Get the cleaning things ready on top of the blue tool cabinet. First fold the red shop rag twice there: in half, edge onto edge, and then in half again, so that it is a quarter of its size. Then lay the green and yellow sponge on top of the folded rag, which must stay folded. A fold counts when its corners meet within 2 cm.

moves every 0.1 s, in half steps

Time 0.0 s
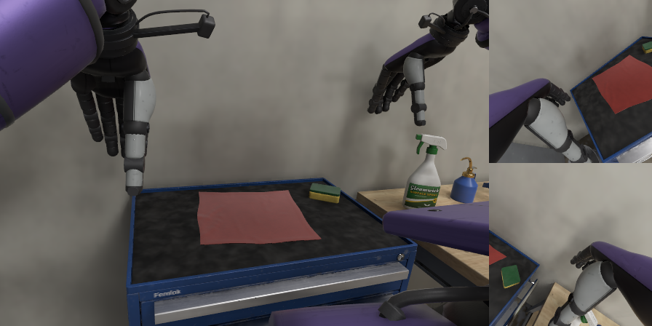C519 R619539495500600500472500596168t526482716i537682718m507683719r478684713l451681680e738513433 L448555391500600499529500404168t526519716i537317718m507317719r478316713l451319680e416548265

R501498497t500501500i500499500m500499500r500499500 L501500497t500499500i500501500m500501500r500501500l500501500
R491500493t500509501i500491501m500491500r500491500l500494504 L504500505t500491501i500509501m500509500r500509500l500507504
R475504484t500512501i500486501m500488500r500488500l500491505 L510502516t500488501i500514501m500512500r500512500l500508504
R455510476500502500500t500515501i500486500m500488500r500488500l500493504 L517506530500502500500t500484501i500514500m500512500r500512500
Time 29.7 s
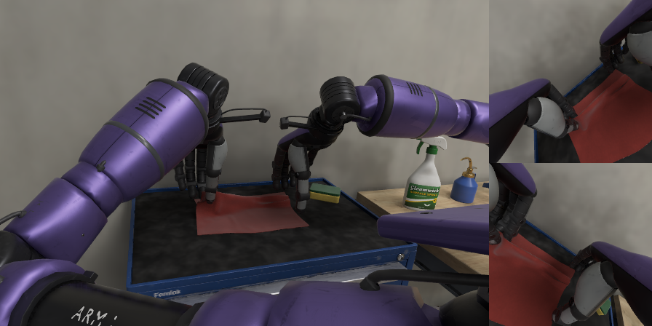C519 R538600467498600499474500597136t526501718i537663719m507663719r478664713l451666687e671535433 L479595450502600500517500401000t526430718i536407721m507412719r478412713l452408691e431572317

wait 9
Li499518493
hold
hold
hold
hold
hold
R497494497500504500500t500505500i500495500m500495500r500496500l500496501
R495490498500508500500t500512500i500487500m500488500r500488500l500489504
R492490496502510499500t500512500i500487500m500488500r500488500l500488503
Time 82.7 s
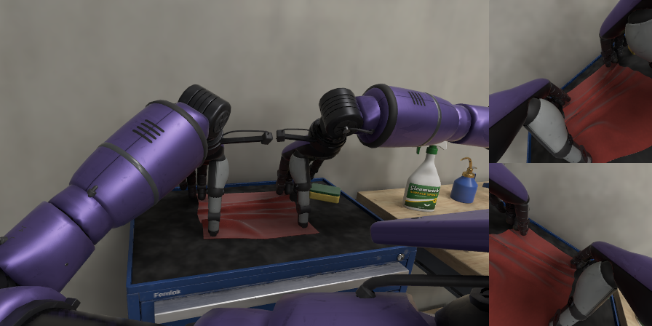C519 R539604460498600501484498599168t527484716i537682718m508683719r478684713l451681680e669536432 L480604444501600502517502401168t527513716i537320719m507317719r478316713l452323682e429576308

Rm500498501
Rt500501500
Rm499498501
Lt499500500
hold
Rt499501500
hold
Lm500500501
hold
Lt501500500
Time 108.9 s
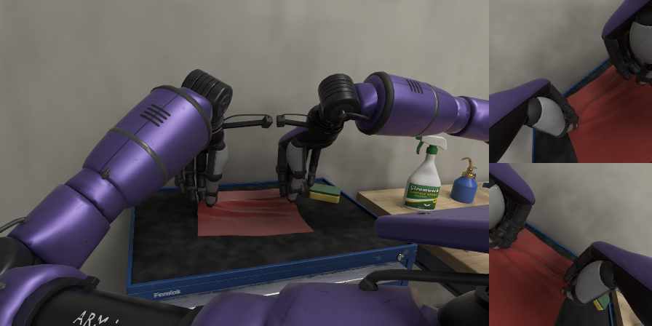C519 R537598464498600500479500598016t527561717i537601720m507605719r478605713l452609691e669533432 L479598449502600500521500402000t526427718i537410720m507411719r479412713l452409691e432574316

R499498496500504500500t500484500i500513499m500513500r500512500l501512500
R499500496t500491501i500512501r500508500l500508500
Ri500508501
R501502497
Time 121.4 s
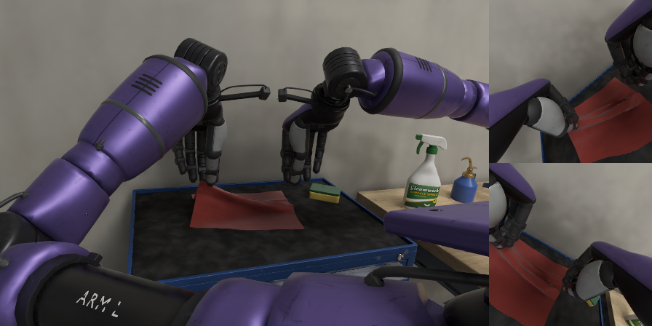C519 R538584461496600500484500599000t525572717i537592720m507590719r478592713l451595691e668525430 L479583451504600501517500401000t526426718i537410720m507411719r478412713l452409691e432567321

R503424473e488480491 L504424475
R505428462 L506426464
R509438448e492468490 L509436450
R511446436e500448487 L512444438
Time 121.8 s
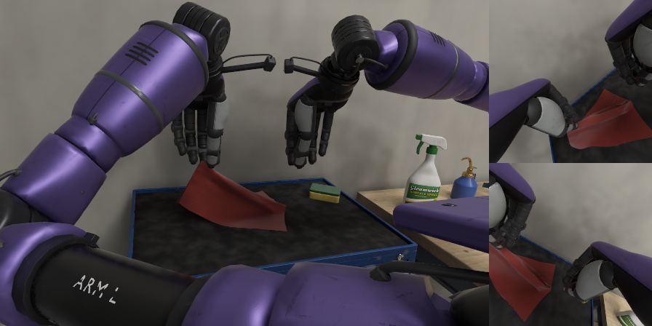C519 R539568455496600500484499599000t525572717i537592720m507590719r478592713l451595691e667516429 L480567445503600502517501401000t526426718i537410720m507411719r478412713l452409691e431560321

R511458430e503444486 L513458431
R511470430e505442483 L513468429
R512484438e500464487 L510484439
R509490450e496492495 L507492450
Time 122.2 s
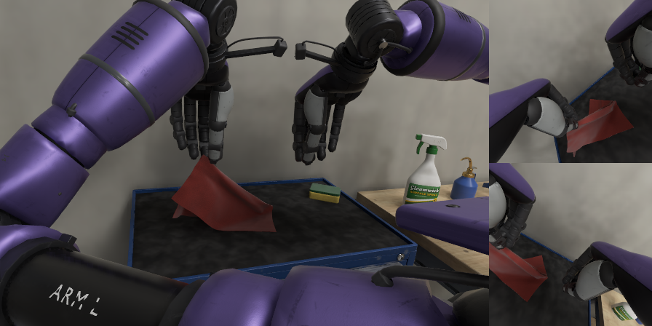C519 R541560439495600501484498599000t525572717i537592720m507590719r478592713l451595691e669503425 L483559429503600503517503401000t526426718i537410720m507411719r479412713l452409691e427558314

R505496466e495500498 L505496468
R503498480e499492496 L506496481
R502498489 L502500489
hold
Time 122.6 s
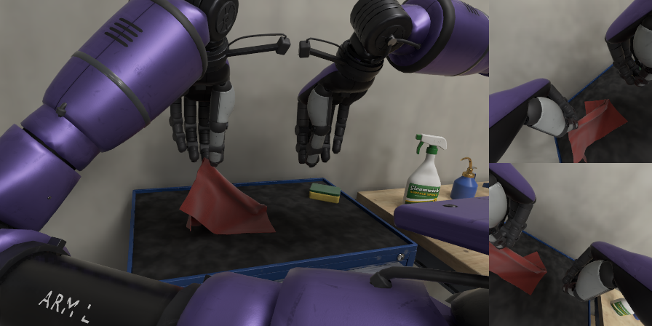C519 R542560435496600501484499599000t525572717i537592720m507590719r478592713l451595691e669499424 L484559425503600502517502401000t526426718i537410720m507412719r479412713l452409691e426557312

hold
hold
L503496497498500501500
hold
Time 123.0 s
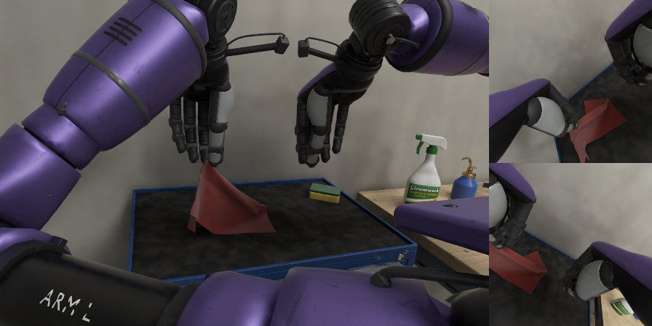C519 R542560435497600500484500599000t525572717i537592720m507590719r478592713l451595691e669499424 L484559424503600500517500401000t526426718i537410720m507412719r479412713l452409691e426557312

hold
hold
hold
hold
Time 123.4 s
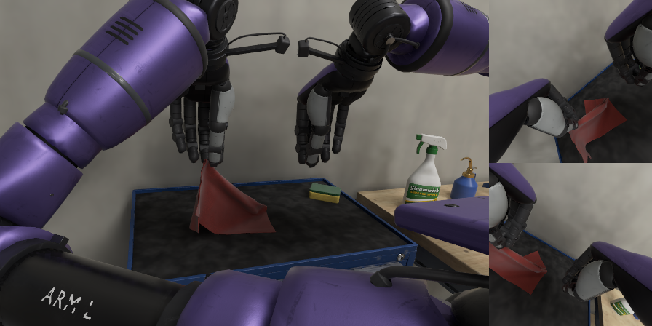C519 R542560435497600500484500599000t525572717i537592720m507590719r478592713l451595691e669499424 L484559424503600500517499401000t526426718i537410720m507412719r479412713l452409691e426557313

hold
Rt502503500i499498499
hold
hold
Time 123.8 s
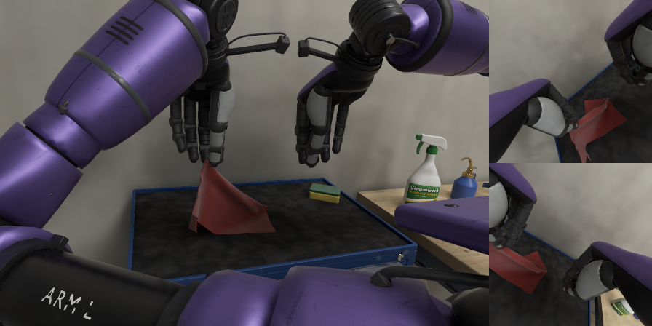C519 R542560435497600500484500599000t525572718i537592720m507590719r478592713l451595691e669499424 L484559424503600500517500401000t526426718i537410720m507412719r479412713l452409691e426557313

Rt501502499i500498499m500501500
Rt501501499i500498499
hold
Rt501503499m500499500
hold
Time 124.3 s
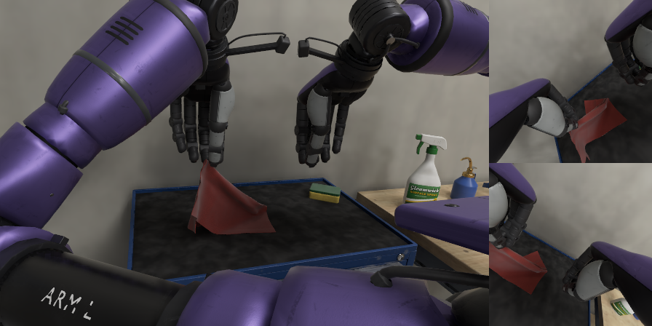C519 R542560435497600500484500599000t525572717i537592720m507591719r478592713l451595691e669499424 L484559424503600500517500401000t525426717i537410720m507412719r479412713l452409691e426557313

hold
hold
hold
hold
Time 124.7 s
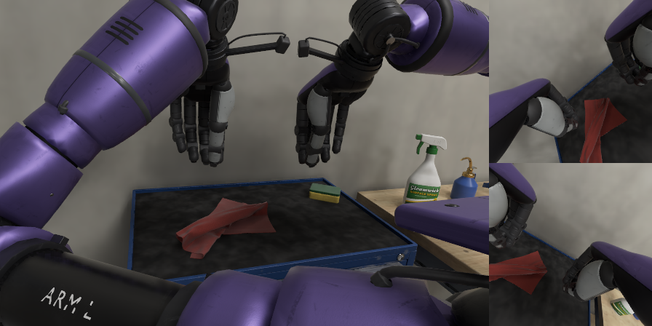C519 R542560435497600500484500599000t525573717i537592720m507590719r478592713l451595691e669499424 L484559424503600500517500401000t525426717i537409720m507414718r479412713l452409691e426557313

Lm500505498
Lt501502500i500500499m500495501r500496500l500496500
hold
hold
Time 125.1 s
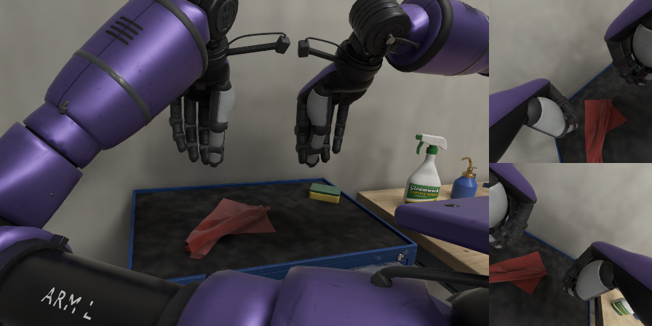C519 R542560435497600500484500599000t525573717i537592720m507590719r478592713l451595691e669499424 L484559424503600500517500401000t525428717i537408720m507410719r479409713l452405691e426557313

Lt502488496i499507497m500501499
Lt502488497
Lt502495499i500504499m500501500
Lt501499500i500502499m500500501
Lt501500499i500502499
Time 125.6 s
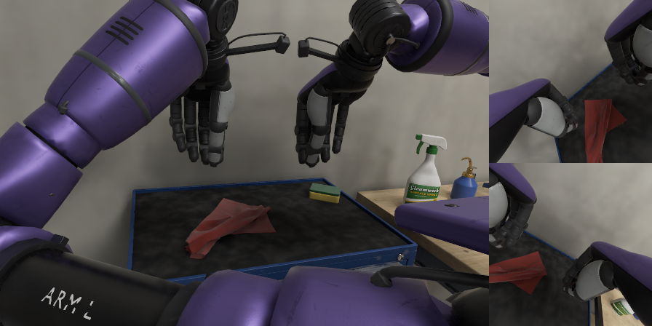C519 R542560435497600500484500599000t525573717i537592720m507590719r478592713l451595691e669499424 L484559424503600500517500401000t525427717i537407720m507409719r478408713l452405691e426557313

Lt501500500
Lt501499499m500500499
R503498497t501502500l500501500 Lt501498499r500499500
R515500501500498500500t501493501i501507501m500508501r500508501l499508501 L505502502t501510502i500490502m500488502r499488502l498489502
R531500508500496500500t502482501i500518502m500518502r500517501l497522502 L511506507500498500500t501533503i501470503m499466503r498466503l497469503
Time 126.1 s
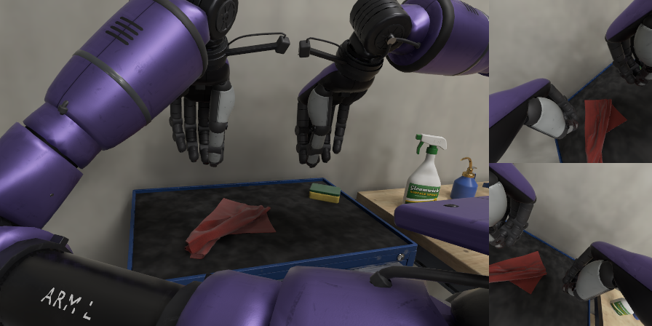C519 R543560435497600500483500599000t525572717i537593720m507592719r478594713l451597692e670499424 L484560425503600500517500401000t525429717i537406720m507407719r478406713l451402692e427557313

R550498516500494500500t501467500i502538502m500537502r500535500l500529501 L517512513501496502500t500555502i501452501m500448501r500447500l498458502
R562498518497492499500t501473500i500531499m500526499r500529500l502528499 L521514516501496502500t501543499i500455498m500459499r501460498l501460499
R566498518497492499500t499477500m500514498r500518499 L521514516499496503500t500527498i499474497m501479498l502475497
R564500519497492499500i499505498m500507498r500507499l501510498 L518514515499494503500i499490498m500491498r500492499l502486497
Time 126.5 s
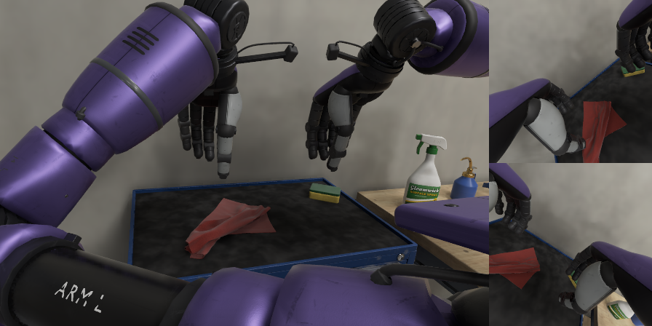C519 R553560438497600500478499598058t527541718i538628720m507624720r478627713l451628692e684500429 L487562428503600500519500402096t526479719i538357720m507357720r478356714l450357693e428558317

R563500520499492496500t500495500i499501500m500506500l500504499 L521516516501494502500t500503499m500496499e515506531
R564500519498492494500r500502500 L521516516501496502500
R564498519499492496500 L520516514501496502500
R564498519499492496500 L518518515501494502500
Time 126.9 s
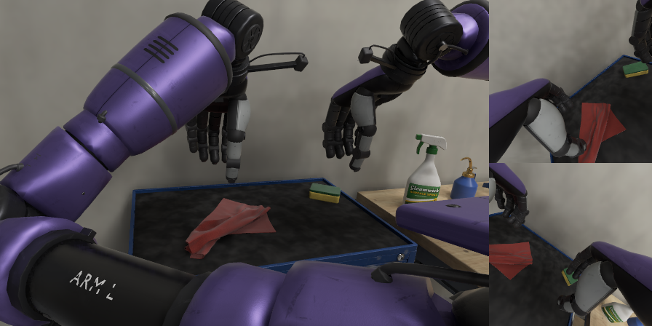C519 R568561443497600501471498596070t526534718i537630720m507630719r478631713l452634691e700502432 L491567432501600500523500403105t526484718i537352719m507352719r478351713l452348691e431558322

R564498519499492496500 L519520512501492502500
R562498518499494496500 L517518511501492502500
R552498515499494496500 L517514511501492502500e516506526
R543498512 L517514513501490502500e513498525
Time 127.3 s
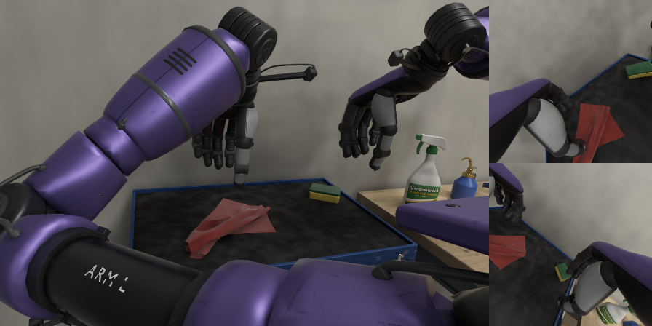C519 R581561448499600501465499594070t526534718i537630720m507630719r478631713l452634691e714504433 L495571435500600500530500404105t526484717i537352719m507352719r478351713l452348691e433560326

R533498509499498496500 L517514513502488499500e513494523
R524500506499498496500 L515516512502490499500e512494521
R511498502499498498500 L515512512502490499500e515500524
L517514511500490500500e519506529
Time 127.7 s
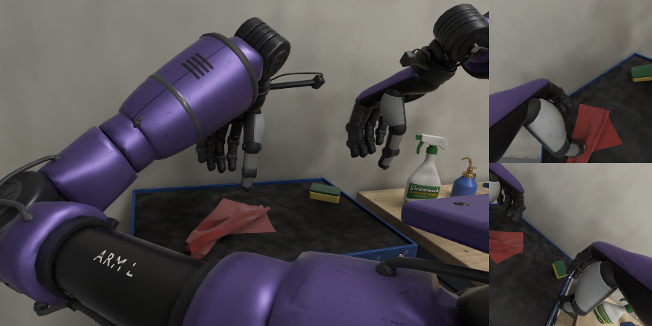C519 R586561449499600500463500593070t526534718i537630720m507630719r478631713l452634691e720505433 L498575439500600500538500408105t526484717i537352719m507352719r478351713l452348691e435557329

L517514511500490500500e519504529
L517514511500490500500e516498526
L516514509502490499500e511494519
L514514510503490501500e511492517
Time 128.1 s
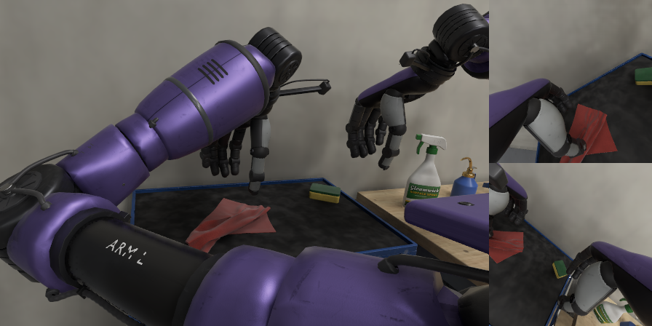C519 R586561449500600500463500593070t526534718i537630720m507630719r478631713l452634691e720505433 L501578441500600500546500411105t526484717i537352719m507352719r478351713l452348691e437555333

L514514510503490501500e514494520
L514514508500490500500e515494522
L511516507500490500500e511494517
L508518505500490500500e511494517
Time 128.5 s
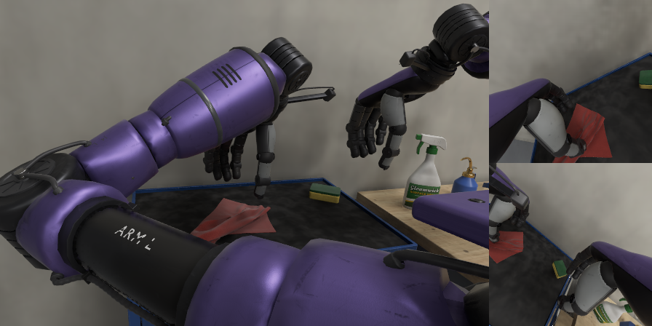C519 R587561450500600500463500593070t526534718i537630720m507630719r478631713l452634691e720505433 L504582444499600500553500415105t526484717i537352719m507352719r478351713l452348691e439552336

L510516503502490499500e510494516
L510518503502490499500e509496514
L507518502500492500500e512496517
L504520501500492500500e509496512
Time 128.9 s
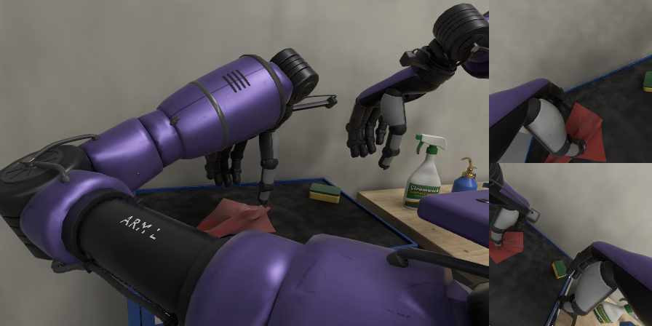C519 R586561449500600500463500593070t526534718i537630720m507630719r478631713l452634691e720505433 L505587445499600500559501420105t526484717i537352719m507352719r478351713l452348691e440550337

L502524499500494500500
L501526497
L501528497500500500500
L501528497
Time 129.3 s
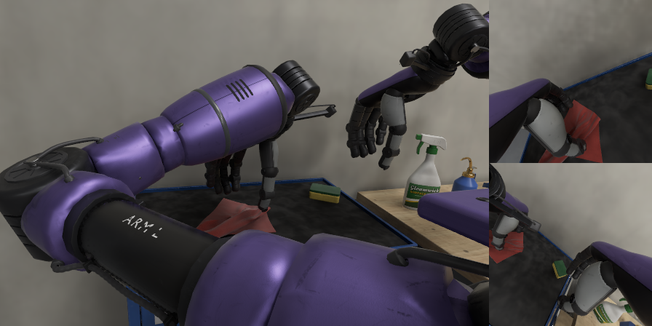C519 R586561449500600500463500593070t526534718i537630720m507630719r478631713l452634691e720505433 L505593445499600500562501421105t526484717i537352719m507352719r478351713l452348691e440551337

L501524497
L501520497
L501514497
L501510497
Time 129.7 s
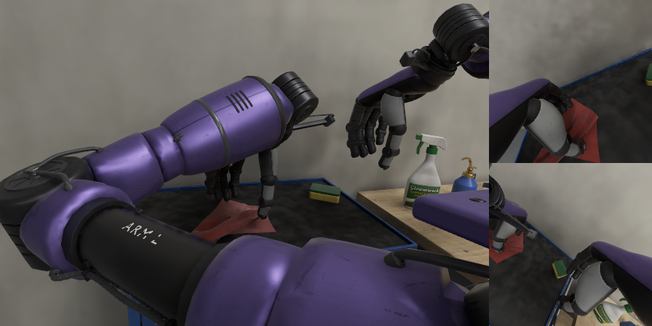C519 R586561449500600500463500593070t526534718i537630720m507630719r478631713l452634691e720505433 L505598445499600500562501421105t526484717i537352719m507352719r478351713l452348691e439554337

L501514497
L501524497
L501526497
L501522497e503514503
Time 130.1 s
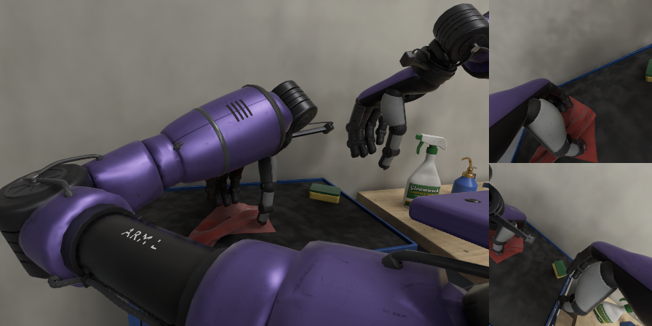C519 R586561449500600500463500593070t526534718i537630720m507630719r478631713l452634691e720505433 L505602445499600500562500421105t526484717i537352719m507352719r478351713l452348691e439556336

L501514497e504508505
L501508497
hold
hold
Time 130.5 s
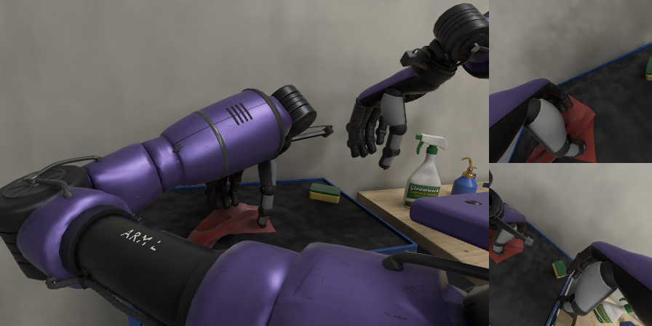C519 R587561449500600500463500593070t526534718i537630720m507630719r478631713l452634691e720505433 L505604445499600500562500421105t526484717i537352719m507352719r478351713l452348691e439556335

hold
hold
Lt501500501m500499501
R499498498
hold
Lt501501500
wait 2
L502508495500506500500
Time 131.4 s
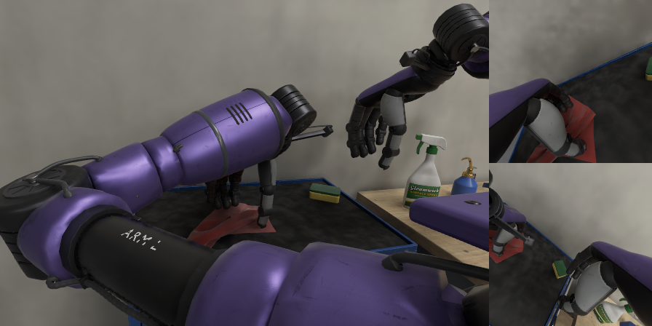C519 R586561449500600500463500593070t526534718i537630720m507630719r478631713l452634691e720505433 L505604445499600500562500421105t526484718i537352719m507352719r478351713l452348691e439556336

L504508492500512500500
L504508492502516499500
L503508490502518499500m501499500
L503508490500520500500
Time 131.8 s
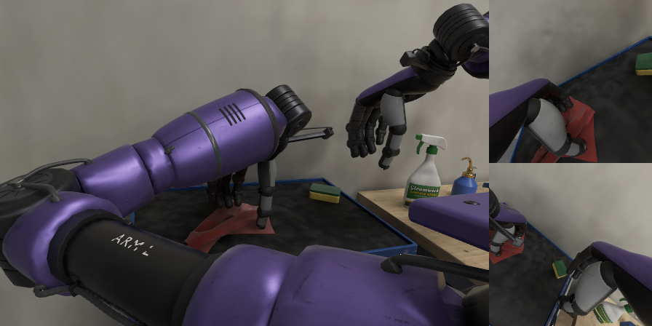C519 R586561449500600500463500593070t526534718i537630720m507630719r478631713l452634691e720505433 L506604444499600500551500414106t528484718i537352719m507351719r478351713l452348691e437556332

L505508490500522500500t498501499
L505508490502526499500
L505506490502528499500t498501500
L504506488501528497500
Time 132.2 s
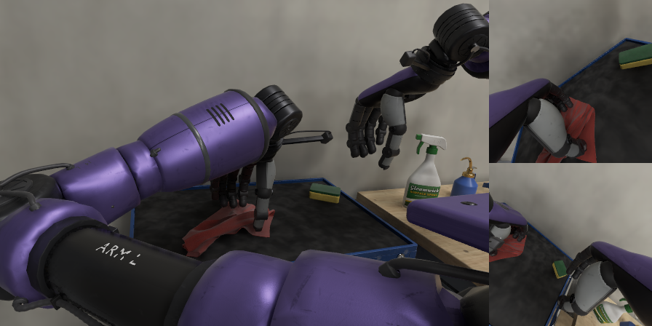C519 R586561449500600500463500593070t526534718i537630720m507630719r478631713l452634691e720505433 L506604443498600500534500406107t527485717i537352719m508351719r478351713l452348691e433557327

L504506488501530497500t498500501m500500501e485508469
L506506487501532497500e485508469
L505506485501532497500m499500501e488512473
L505508485501534497500e488514473
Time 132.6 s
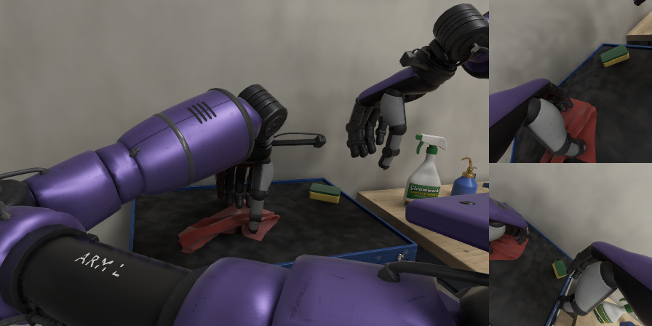C519 R586561449500600500463500593070t526534718i537630720m507630719r478631713l452634691e720505433 L507604441498600500511500401107t526485718i537352719m507351720r478351713l452348691e430556320

L506508487501536497500e488512473
L506508487501536496500
L505508485501536496500t499500499m501500500
L505508485501538496500
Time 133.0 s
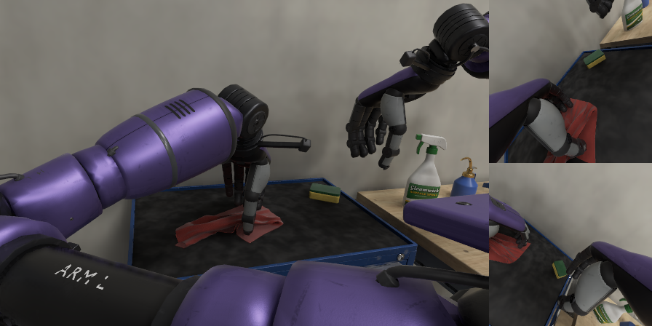C519 R586561449500600500463500593070t526534718i537630720m507630719r478631713l452634691e720505433 L509604439499600501482500402106t526484718i537352719m507352719r478351713l452348691e427556313

L505508485501538497500t499500499
L506506487499538498500t499500500
L506506487499536496500
L506506487499536496500
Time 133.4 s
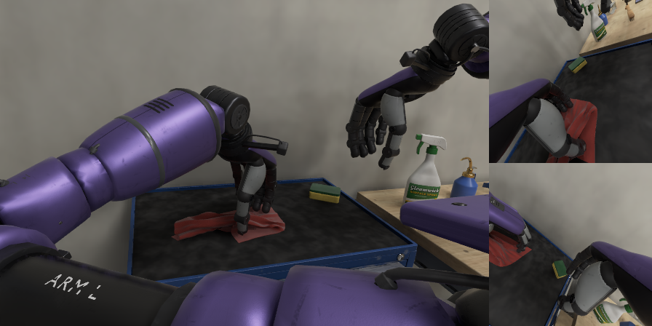C519 R587561450500600500463500593070t526534718i537630720m507630719r478631713l452634691e720505433 L510604437499600501455501411106t526484717i537352719m507352719r478351713l452348691e425557310

L505506485499536498500
L506506487499536498500
L504506488499534498500t500500501
L502506489499534498500e511508526
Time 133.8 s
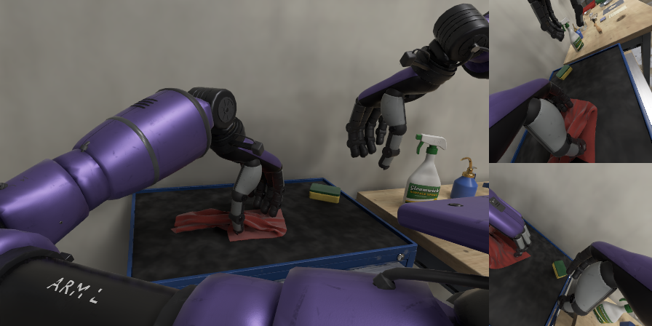C519 R587561450500600500463500593070t526534718i537630720m507630719r478631713l452634691e720505433 L511604435500600501432501426105t527483718i537352719m507352719r478351713l452348691e426559310

L504506488499532498500e515512531
L505508490499532498500t499502500e517516534
L505508490499530498500
L505508490499528498500
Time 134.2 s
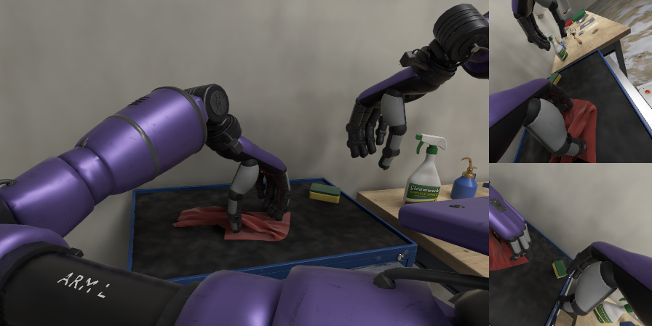C519 R587561449500600500463500593070t526534718i537630720m507630719r478631713l452634691e720505433 L512604433500600501417500445106t527484718i537352719m507352719r478351713l452348691e427559314

L504508492499526498500t498501499
L504508492499526498500
L505508492499524498500t497500500
L504506492498520501500
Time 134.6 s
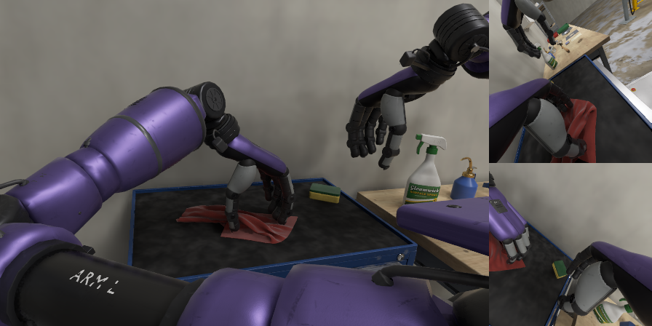C519 R586561449500600500463500593070t526534718i537630720m507630719r478631713l452634691e720505433 L513604432500600501408501461107t527485717i537352719m507352719r478351713l452348691e429560318

L504506492498518501500
L504508492499518498500
L502506493500514500500m500499501
L501508496498508501500t499499500
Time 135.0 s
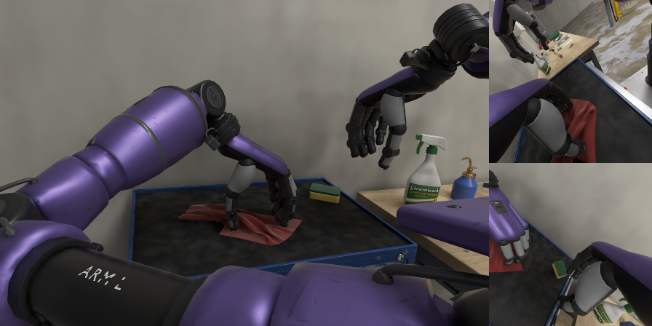C519 R586561449500600500463500593070t526534718i537630720m507630719r478631713l452634691e720505433 L514604431500600501404500471107t525485718i537352719m507352719r478351713l452348691e431561321

hold
Lt500499500
hold
L501508496t500503500i500496500m500494500r500496500l500496500
L499508485500502500500t500510500i500491500m500488500r500491500l501495500
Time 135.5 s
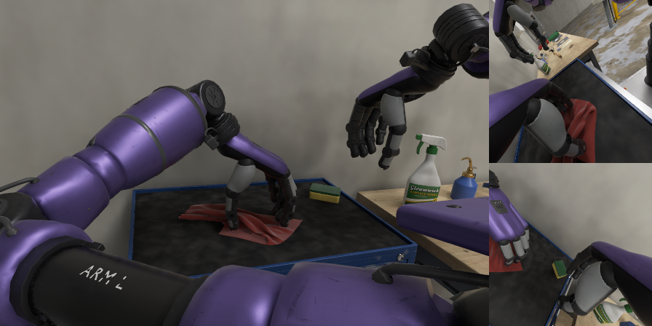C519 R586561450500600500463500593070t526534718i537630720m507630719r478631713l452634691e720505433 L514604431500600501404501472109t525485718i537350719m507350719r478349713l451344691e431561321

L495508474500504500500t501511500m500486500
L486508461498506501500t502511500m501489500l500496499
L480506450498508501500t502506500
L473506448498508501500e493504481
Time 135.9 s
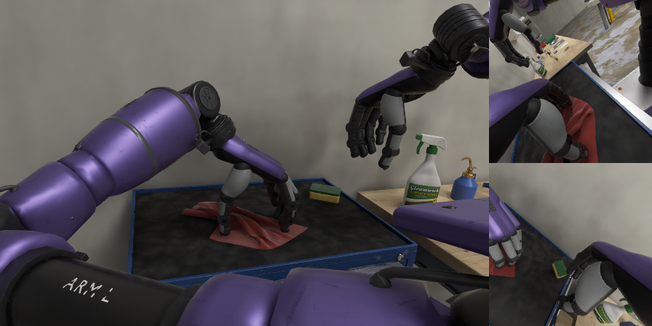C519 R586561450500600500463500593070t526534718i537630720m507630719r478631713l452634691e720505433 L510604423500600502403501476131t526497718i537343719m507336719r478342713l452340690e428562315

L466506453496508501500t501496500i500503500m500501500r500504500l500502501e495502485
L457506458494508500500t501487501i500507501m500504501e497502491
L456506461494510500500t501478501i500511501m500507501e498504494
L452506467496508501500t502479500i500511500m500508500r500502500l500501500
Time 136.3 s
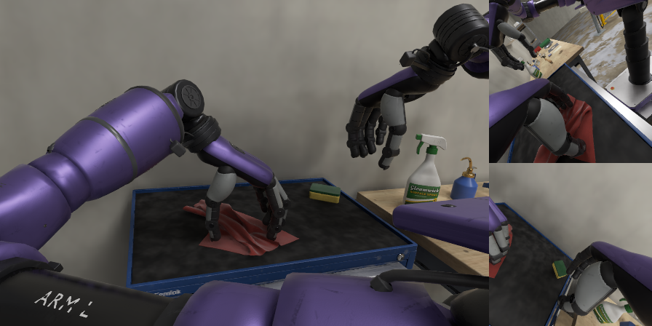C519 R587561450500600500463500593070t526534718i537630720m507630719r478631713l452634691e720505433 L502604415500600502402500482108t524480718i537351720m507341720r478346713l452344691e424560307

L452508468496508499500t502490500m500507500r500504500l500503500
L457508475496506499500t502497499i500507499m500508499r500509500l499507500
L465508481496504499500i500507500m500509500r500512500l499507499
L474508488m500508500r500511500l499507498
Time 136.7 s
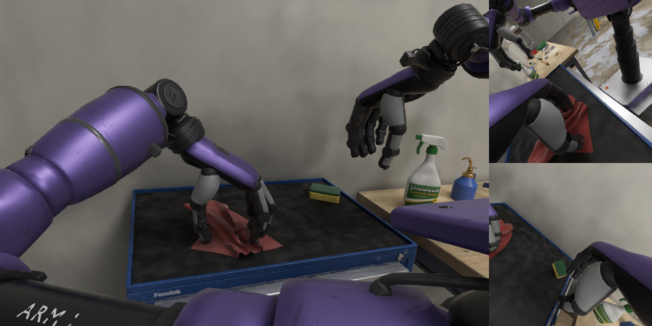C519 R587561450500600500463500593070t526534718i537630720m507630719r478631713l452634691e720505433 L494604411500600501401500486088t526470717i537360719m507352719r478357713l452355692e423560302

L479506490498502501500i500504500m500506500r500508500l500506499
Li500503500r500505500
Lm500502500r500504500l500503500
Li500502500m500502500
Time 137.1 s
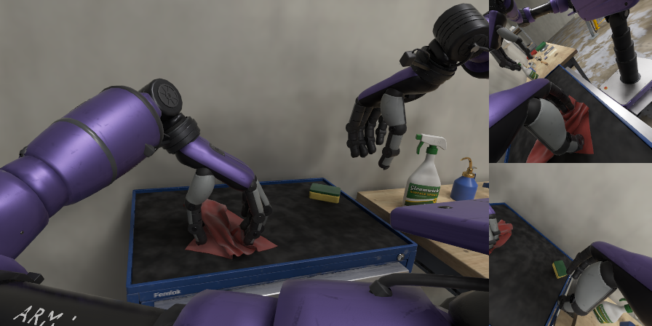C519 R587561449500600500463500593070t526534718i537630720m507630719r478631713l452634691e720505433 L492604410500600500401500487086t526472717i537362719m507356719r478364713l452360691e422560301

Li500502500r500502500l500502500
hold
R491502493t500506500i500494500m500495500r500495500l500494500 L497494497t500497500i500505500m500503500r500501500l500502500
R477506485500498500500 L499472496t501488500i500509500m500505500
R463510473t500506500i500494500m500495500r500495500l500494500 L495456498500494500500t501478498i500513499m500507500r500502500
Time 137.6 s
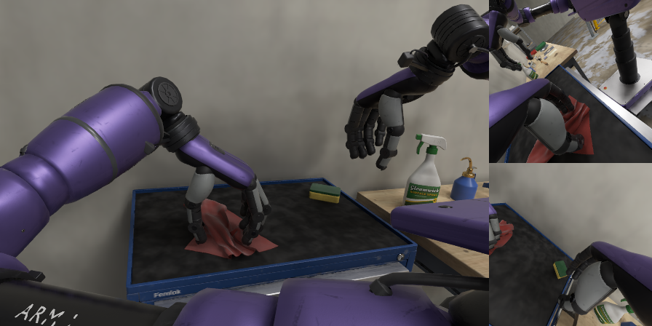C519 R584562449500600500463500593061t526538718i537626720m507626719r478627713l452630691e718505433 L492602410500600500401500487079t527469717i537367719m508360719r478365713l452362691e422559301

R450512463500498500500t500503499m500499499r500497500 L490456495500484500500t501477496i500513498m500508499r500504500l500503500e500484506
R443516461501498502500t500508498i500495499m500498499 L485468493500474500500t499504501i500501501m499502501
R439520461501496502500t499500500i500499500m500499500 L480474492500470500500t499504502i500505501m499508500r500511499l500510500
R441522462501496502500t500498501 L481474494502470499500t499500503i500508502m500511501r500513499l500511500
